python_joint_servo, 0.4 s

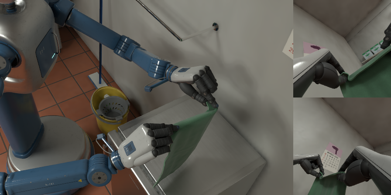R joints 54 74 -49 100 58 20 38, 836 -411 1310, 78 60 -19, 26 -3 97, 0, tips 20 53 178, 24 72 178, 9 64 89, -14 61 79, -31 59 72. L joints 65 -1 -49 78 -15 -32 59, 957 -257 1306, 79 -48 -38, -35 15 -92, 0, tips 18 -54 177, 24 -73 178, 9 -64 89, -15 -61 79, -31 -59 72. Torso joints 363. Camera 846 -1044 2176, -11 65 -75, 98 22 4
right.servo_j([0.938, 1.290, -0.851, 1.745, 1.005, 0.350, 0.662])
right.gripper.move(0.000)
right.move_thumb(0.020, 0.053, 0.178)
right.move_index(0.024, 0.072, 0.178)
right.move_middle(0.009, 0.064, 0.089)
right.move_ring(-0.014, 0.061, 0.079)
right.move_little(-0.031, 0.059, 0.072)
left.servo_j([1.142, -0.020, -0.853, 1.367, -0.267, -0.550, 1.024])
left.gripper.move(0.000)
left.move_thumb(0.018, -0.054, 0.177)
left.move_index(0.024, -0.073, 0.178)
left.move_middle(0.009, -0.064, 0.089)
left.move_ring(-0.015, -0.061, 0.079)
left.move_little(-0.031, -0.059, 0.072)
torso.move(0.363)

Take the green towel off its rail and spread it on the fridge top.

right.servo_j([1.034, 1.149, -0.887, 1.606, 0.953, 0.254, 0.663])
right.move_thumb(0.025, 0.085, 0.165)
right.move_index(0.029, 0.044, 0.166)
right.move_little(-0.030, 0.059, 0.072)
left.servo_j([1.356, -0.067, -1.051, 1.034, -0.361, -0.562, 1.338])
left.move_thumb(0.024, -0.085, 0.166)
left.move_index(0.029, -0.043, 0.165)
